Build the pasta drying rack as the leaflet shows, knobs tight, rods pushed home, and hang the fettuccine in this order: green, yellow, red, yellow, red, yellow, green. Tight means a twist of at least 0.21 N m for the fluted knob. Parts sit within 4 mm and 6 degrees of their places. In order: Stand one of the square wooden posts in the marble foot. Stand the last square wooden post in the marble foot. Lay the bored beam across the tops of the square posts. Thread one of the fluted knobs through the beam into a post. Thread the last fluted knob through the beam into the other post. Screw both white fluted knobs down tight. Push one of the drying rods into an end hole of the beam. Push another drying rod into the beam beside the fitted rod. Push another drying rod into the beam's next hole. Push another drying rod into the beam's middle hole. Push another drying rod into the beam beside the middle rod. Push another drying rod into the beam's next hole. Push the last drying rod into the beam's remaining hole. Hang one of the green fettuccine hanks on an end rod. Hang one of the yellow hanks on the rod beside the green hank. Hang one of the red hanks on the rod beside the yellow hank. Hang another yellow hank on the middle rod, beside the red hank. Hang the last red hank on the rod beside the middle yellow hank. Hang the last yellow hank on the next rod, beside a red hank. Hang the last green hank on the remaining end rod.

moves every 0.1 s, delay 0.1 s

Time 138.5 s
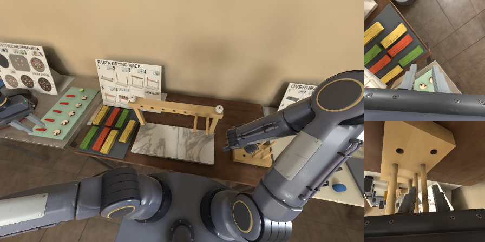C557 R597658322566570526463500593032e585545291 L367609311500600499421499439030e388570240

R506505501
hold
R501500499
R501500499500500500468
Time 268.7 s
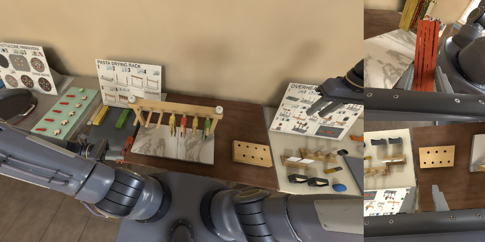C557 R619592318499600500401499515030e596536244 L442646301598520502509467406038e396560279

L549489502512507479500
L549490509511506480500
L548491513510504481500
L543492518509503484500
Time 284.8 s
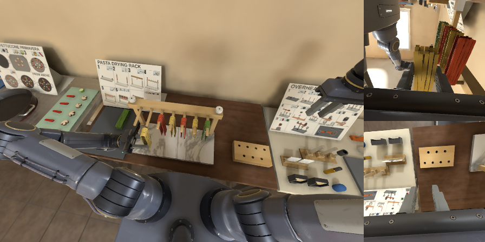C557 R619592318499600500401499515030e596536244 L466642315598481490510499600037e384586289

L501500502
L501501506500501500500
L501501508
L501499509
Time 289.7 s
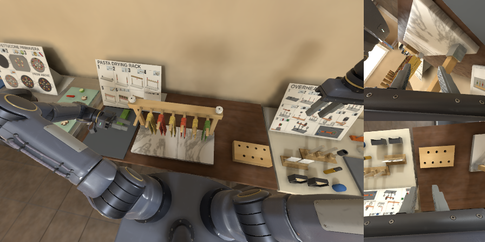C557 R619592318500600500401500515030e596536244 L433650341587548491482549585052e399565295

L482506515487487526500
L483506515489486525500
L481505516490485525500
L481505516492484524500
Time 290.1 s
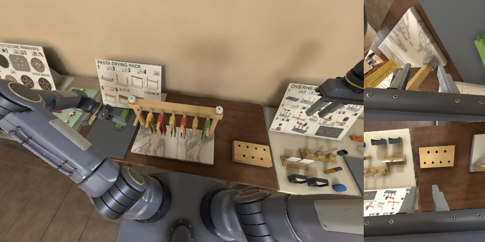C557 R619592318500600500401500515030e596536243 L425653348565576493447551568052e407556297

L481506517493482525500
L480506517494481525500
L479507518496481524500
L478511519498481523500
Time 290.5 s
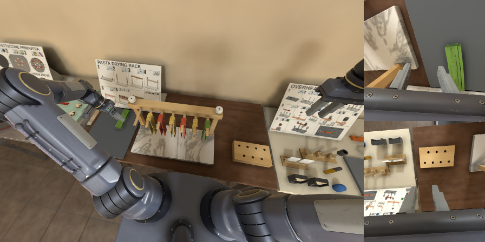C557 R619592318500600500401500515030e596536243 L416655355534594496416532544052e416551300

L479516519499482522500
L484517514500486517500
L492514506501491511500
L497508501501495506500
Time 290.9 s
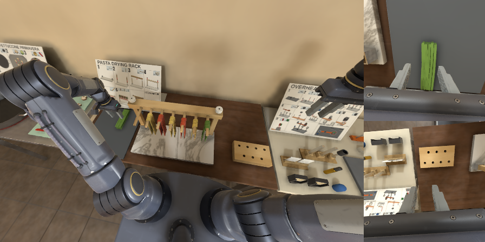C557 R619593318500600500401499515030e596536243 L408661363505600499402505520052e423552307

L499503499
hold
hold
L501509500
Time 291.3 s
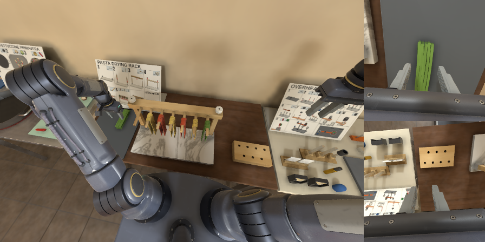C557 R619593318499600500401499515030e596536243 L407664363499600500401499516052e425552308

L501519502
L500526502500501500500
L499527501
L499523500
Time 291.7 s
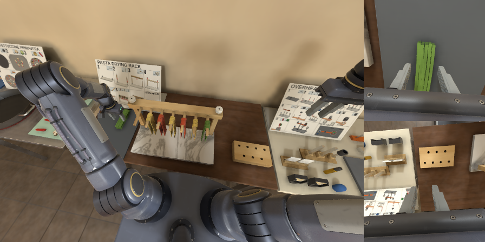C557 R619593318499600500401499515030e596536243 L407671364500600500401500517052e424556312

L500516500
L500507500
hold
L500499499
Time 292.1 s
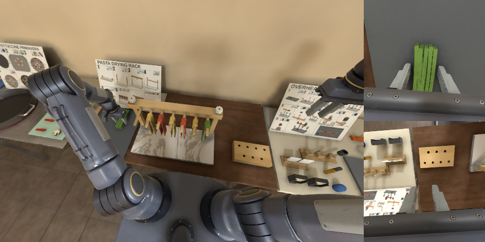C557 R619592318499600500401499515030e596536243 L407678365500600500401500517052e423561316

L500499499500500500481
hold
hold
hold
hold
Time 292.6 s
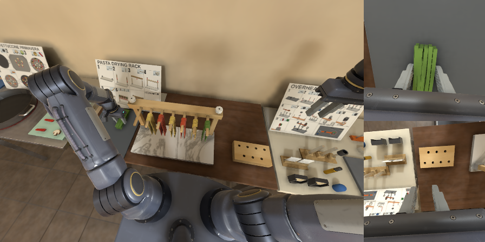C557 R619593318499600500401499515030e596536243 L407678365500600500401500517038e423561316

hold
L500498499
L500493499500500500495
L500487499
L500480499
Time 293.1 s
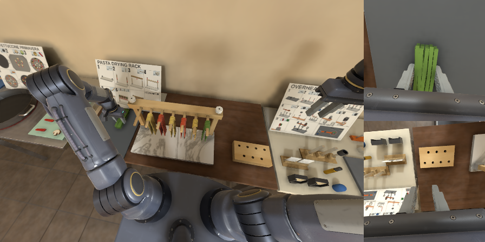C557 R619593318499600500401499515030e596536243 L407676365500600500401500517037e423560315

L500477499
L500480499
L500486499
L500493499
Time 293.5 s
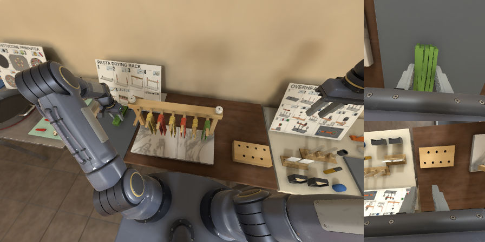C557 R619593318499600500401499515030e596536243 L407668364499600500401500517037e424555312

hold
hold
L502490496500503497500
L504481490500506494500
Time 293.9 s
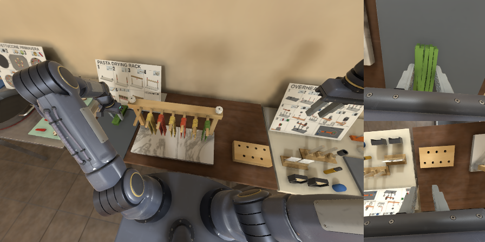C557 R619593318499600500401499515030e596536243 L407667364500600499402500517037e424554311

L507477476500511488500
L510478463499517482500
L512480458500520479500
L513484458502521477500
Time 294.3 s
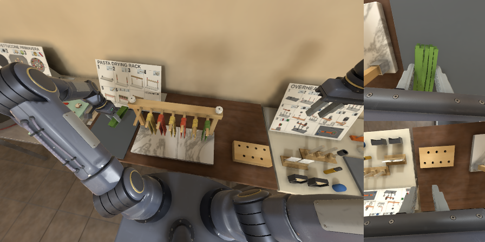C557 R619592318499600500401499515030e596536243 L410657353520598497409519537037e419550300

L513488460504521476500
L512490461506521475500
L512491463507519475500
L513490464509518474500
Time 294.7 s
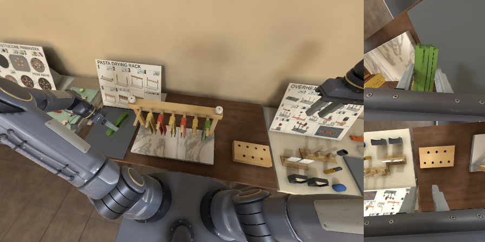C557 R619593318499600500401499515030e596536244 L416653337551586493436543564037e412549290

L514490466511517475500
L515491465512517475500
L517491466513515475500
L519490468514513474500
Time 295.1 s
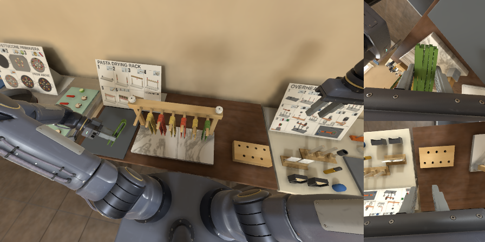C557 R619593318499600500401499515030e596536244 L422649322577563489473548584037e405552286

L524490471516511474500
L529491474516509475500
L537491482517508475500
L541492492518506475500e485522507
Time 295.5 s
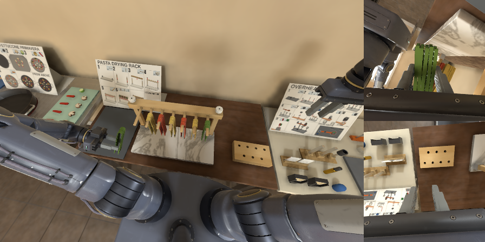C557 R619592318499600500401499515030e596536244 L434645311594533488502531595037e398558283

L543494504517504476500
L539495514514502480500
L528496516510501486500
L517498514506500492500
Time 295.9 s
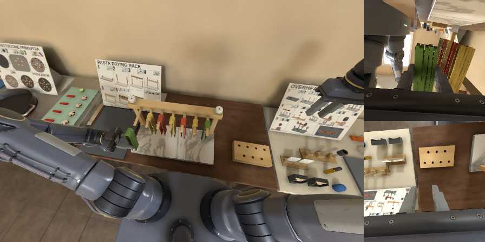C557 R619593318499600500401499515030e596536244 L451643314599503486514505599037e392569287

L507499508503500497500
L501499502501500499500
hold
L500500499
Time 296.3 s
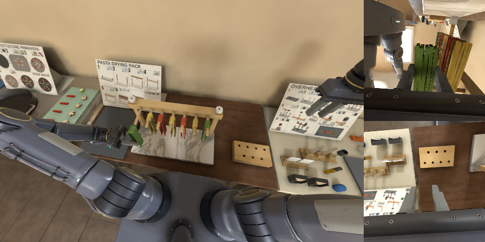C557 R619592318500600500401499515030e596536244 L454642317599499486514500599037e390573290

hold
hold
L501499502
L502499505500499501500
L502499506
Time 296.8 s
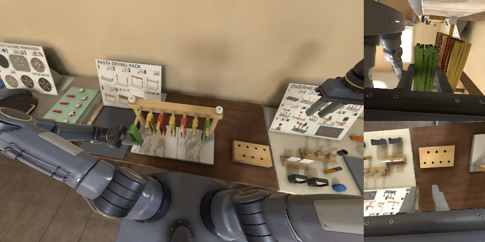C557 R619593318499600500401499515030e596536244 L454642318599499486514500599037e391573291

L501499506
L501500505
L501499504
L501499502
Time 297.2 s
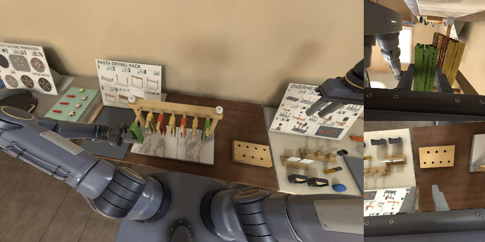C557 R619593318499600500401499515030e596536244 L455643321599500487513500599037e391574292

hold
hold
L501499507
L502499515
